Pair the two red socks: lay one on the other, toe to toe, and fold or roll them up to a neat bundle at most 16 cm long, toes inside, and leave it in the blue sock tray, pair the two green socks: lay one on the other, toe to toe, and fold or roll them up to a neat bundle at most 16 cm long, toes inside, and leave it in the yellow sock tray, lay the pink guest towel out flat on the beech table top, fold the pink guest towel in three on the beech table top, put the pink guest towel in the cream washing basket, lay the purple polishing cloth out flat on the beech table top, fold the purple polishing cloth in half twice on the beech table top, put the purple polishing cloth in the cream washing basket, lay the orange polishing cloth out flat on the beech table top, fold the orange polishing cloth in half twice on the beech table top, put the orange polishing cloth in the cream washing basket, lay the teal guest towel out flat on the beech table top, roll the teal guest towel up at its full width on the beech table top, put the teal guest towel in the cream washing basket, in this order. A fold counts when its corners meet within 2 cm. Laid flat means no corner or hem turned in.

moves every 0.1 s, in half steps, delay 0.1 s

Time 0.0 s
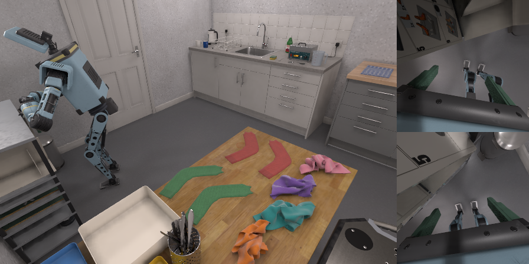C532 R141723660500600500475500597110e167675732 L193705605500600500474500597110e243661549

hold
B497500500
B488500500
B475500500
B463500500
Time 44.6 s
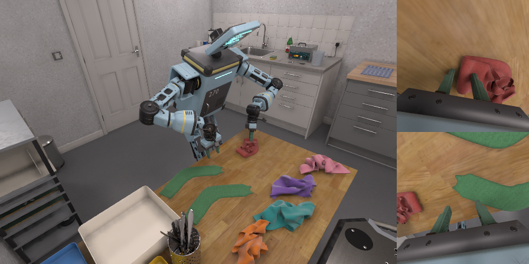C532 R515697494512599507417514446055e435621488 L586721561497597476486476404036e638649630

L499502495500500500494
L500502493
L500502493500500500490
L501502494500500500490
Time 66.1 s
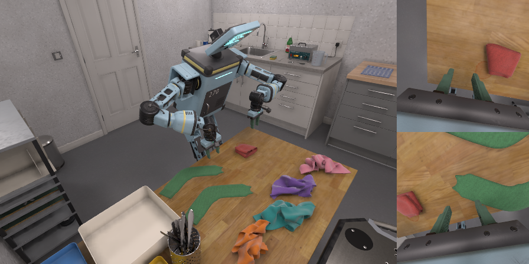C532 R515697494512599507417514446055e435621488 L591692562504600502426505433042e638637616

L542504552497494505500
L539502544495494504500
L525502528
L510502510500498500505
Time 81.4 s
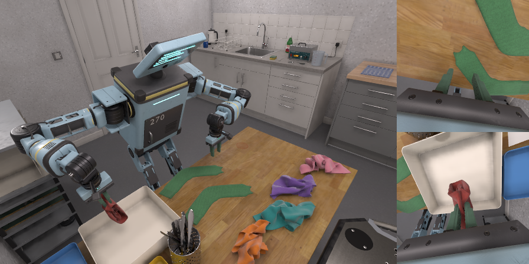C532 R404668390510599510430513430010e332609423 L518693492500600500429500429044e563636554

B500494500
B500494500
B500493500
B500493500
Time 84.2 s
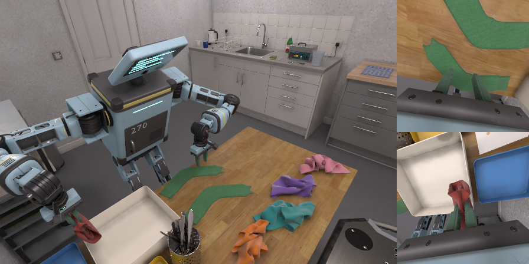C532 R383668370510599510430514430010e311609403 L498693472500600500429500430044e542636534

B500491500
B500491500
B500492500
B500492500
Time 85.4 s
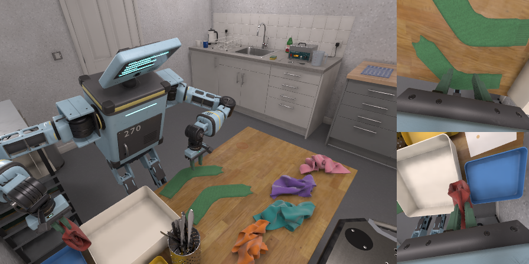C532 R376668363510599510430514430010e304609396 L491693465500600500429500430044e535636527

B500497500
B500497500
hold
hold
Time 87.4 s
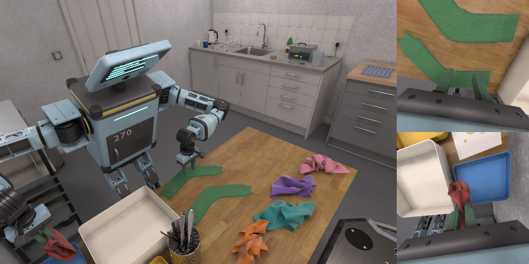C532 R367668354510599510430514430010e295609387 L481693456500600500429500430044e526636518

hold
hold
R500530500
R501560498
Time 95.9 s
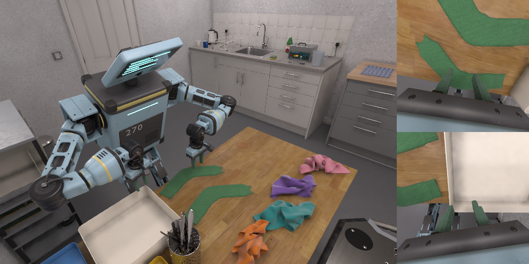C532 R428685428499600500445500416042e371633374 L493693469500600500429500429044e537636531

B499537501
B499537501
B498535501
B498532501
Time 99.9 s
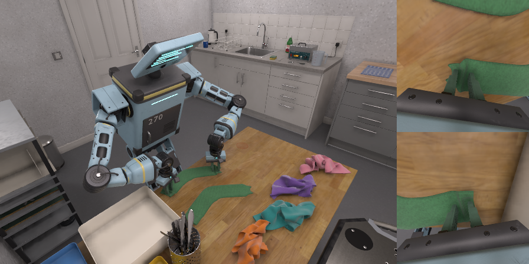C532 R452722451500600500447499415018e392650405 L518723489500600500400500498024e555645552

R503502506500500500493 L495504501500500500490
R505502507 L495504501500500500493
R504502505500500500496 L495504501500500500493
R502502504 L495502501
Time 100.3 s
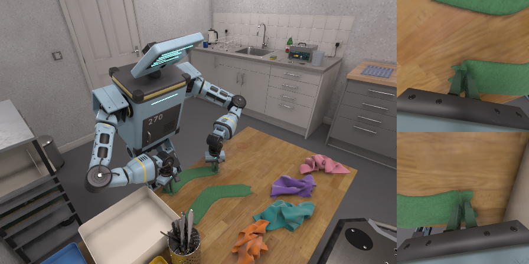C532 R453722452499600500447499415005e393650405 L517723489500600500400500498004e555646552

R501502505 L495502501500500500495
R503502506 L493504500
L493504500
R501504503
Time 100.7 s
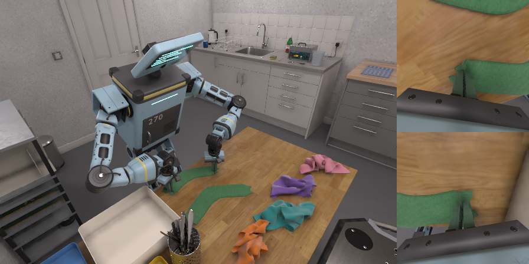C532 R453722453500600499447499415005e394651406 L516723489500600499400500498003e555646551

hold
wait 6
R502500501 L499500502
R502486501 L499486502
R501468498 L502470501
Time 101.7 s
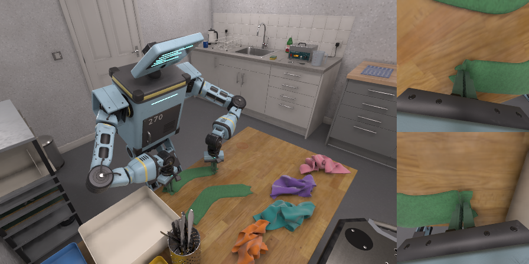C532 R453721453499600500447499415005e395651406 L515722489500600500400500498003e555646551

R506452494e505474487 L506454494
R511444493 L509444489500502500500
R518440485 L516440484
R526440478500502500500 L525440477
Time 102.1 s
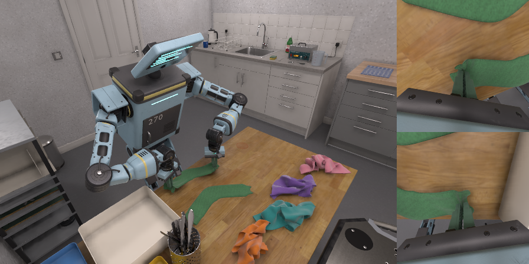C532 R455711452500600500447499415005e396647404 L517712487500600499400500499003e557642551

R535446472 L533444471
R544452468 L542448464e507462483
R547460463 L547460458
R550466462 L551468456
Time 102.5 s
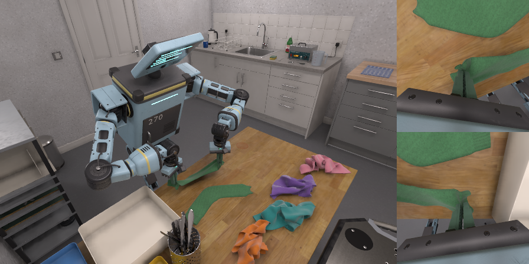C532 R462701446500600499446499416005e399641401 L523701482500600500400500499003e559635549

R547476463500502500500e527478497 L548478456500502500500
R543484465 L544484461
R538492471 L538490466
R532496477 L528494475
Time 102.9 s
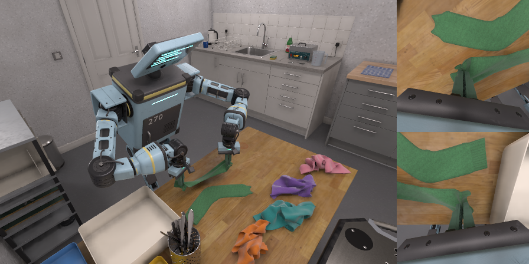C532 R473695438500600500445500416005e405636401 L534696472499600500400499500003e558631545

R517498487 L518498485501500498500
R505498496
hold
hold
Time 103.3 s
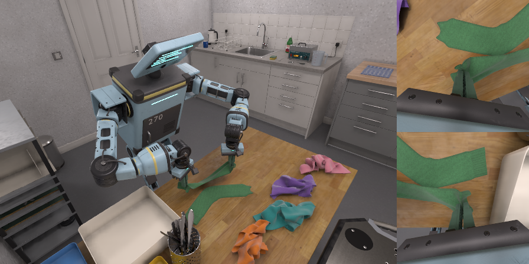C532 R476694435500600500446499416005e407636401 L538695469500600500400500500003e558631542

hold
L500500500
R500502500
R497502501
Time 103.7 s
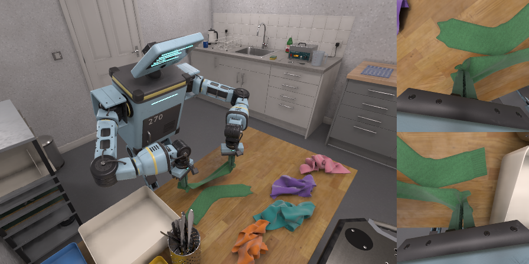C532 R476694435500600499446499416005e407636401 L538695469500600500400500500003e558631542

hold
hold
hold
hold
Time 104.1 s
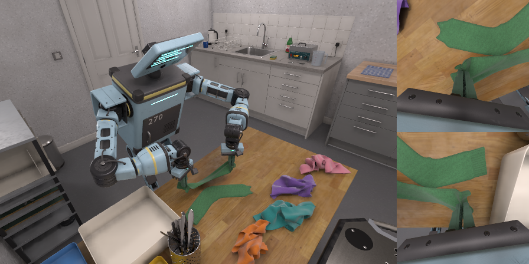C532 R476694435500600499446499416005e407636401 L537695469500600500400500500003e558631542

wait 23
R502500497 L502500497
R511502481 L509500480
R523502465 L519502463
R527506458 L523506456
R525512461 L520512458
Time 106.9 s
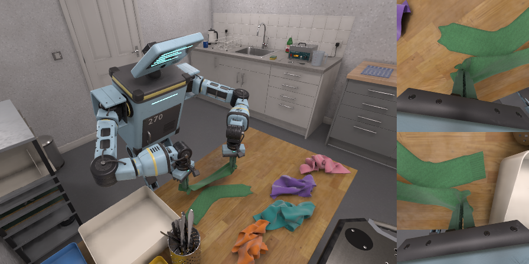C532 R478695432500600499445499416005e407636401 L540695465500600500400500500003e557631539

R516526472 L514524469
R511538481 L510536478
R513544477 L512544479
R517544471 L516546472e481514473
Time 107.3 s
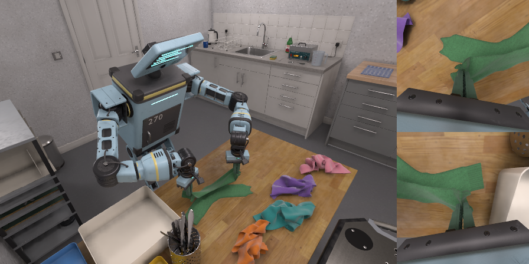C532 R482700425499600500446500416005e409638402 L543700458500600501400500500003e553633533

R516548468 L518548469
R515550467e514512508 L519550467
R513550470 L518550473
R510546475 L515548481
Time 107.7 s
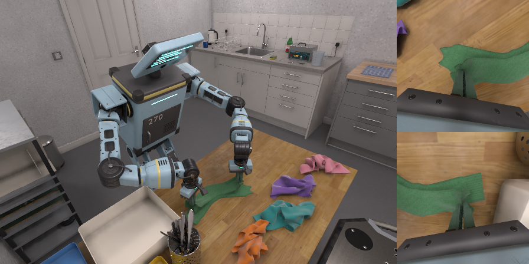C532 R485710419499600500446499416005e411641404 L546711452500600501400500500003e548637526

R505540484 L511540488
R502532489 L508530491
R500524493 L505522496
R499516497 L501516498
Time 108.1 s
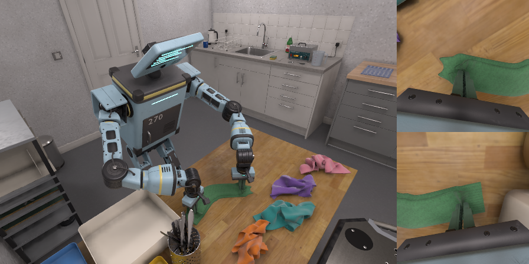C532 R487719414500600500446499416005e413644406 L549719448500600500400500500003e543642521

R498508499 L503508499
hold
hold
hold
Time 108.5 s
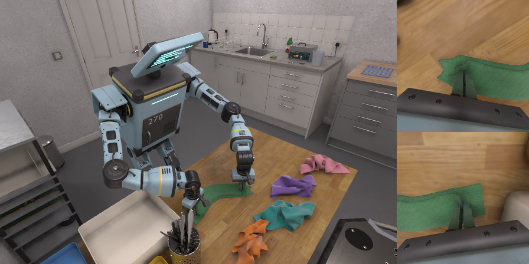C532 R487721414500600499446500416005e413645406 L550722448500600500400500500003e542643521

hold
R500504500 L500502500
R499506497500500500504 L500502500500500500514
L503502499500500500506
R497504494502500501508 L507500500500500500505
R495504493 L510500499
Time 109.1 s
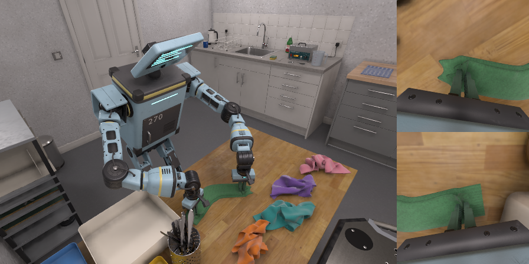C532 R486721414500600500446500416014e413645406 L550722448500600500400500500008e542643521

R495504493499500502509 L510500499500500500512
R495504493 L508500498
R497504494500500500508 L506500497500500500508
R496504491 L508502498
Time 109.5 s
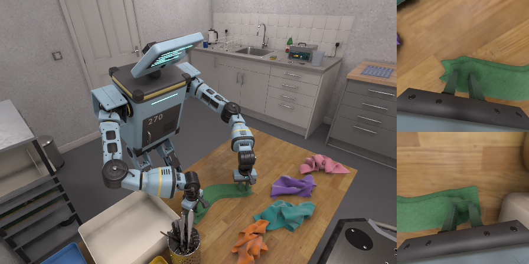C532 R486721412499600500446499416031e412645406 L552722448500600500400500500031e542643520

R495504493500502500508 L508502498500500500508
R493504492 L507502500
R497504494 L505500499
hold
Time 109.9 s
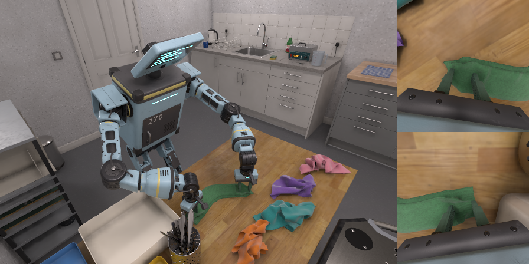C532 R485721411500600500445500416040e411645405 L553722448500600500400500500040e541643520

R498500496 L503500499
R495476501 L503490499
R491446511 L503478499
R482424527e479464481 L504468500
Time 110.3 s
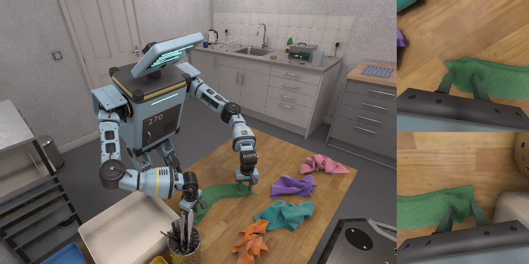C532 R484718411500600500445500416040e410644405 L554720448500600500400500500040e541642520

R470422545500498500504 L508464502500500500504
R458428557 L515462502
R452436563 L518466501
R453448561501502503497 L520472505500500500497
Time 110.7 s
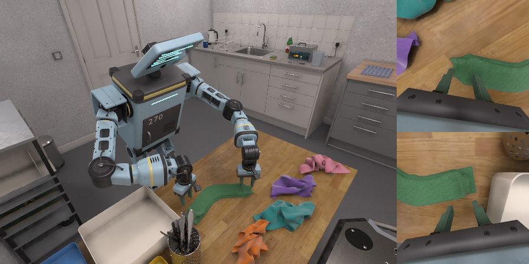C532 R477702421500600499446500416044e404638401 L556713448500600500400500500044e544639521

R461462551e483484493 L518482506
R479478532502500501500 L511490504
hold
R499500502 L501500498
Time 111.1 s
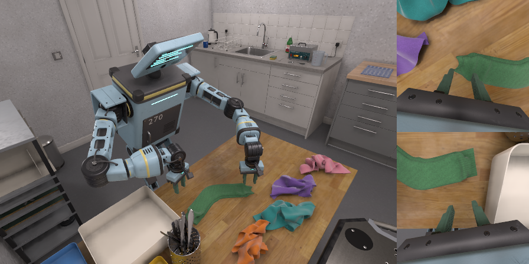C532 R471695429500600499445499416041e400634399 L559709449500600500400500500041e546637522

hold
hold
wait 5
L498508499501500503505
L499516497499500506503
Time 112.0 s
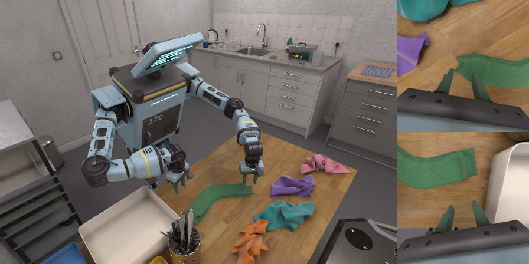C532 R471695430499600500445500416041e400634399 L559709449500600500400500500041e546637522

L499522497500498507500
L502526497500498507500
L499528497499500506500
L499530497499500506500
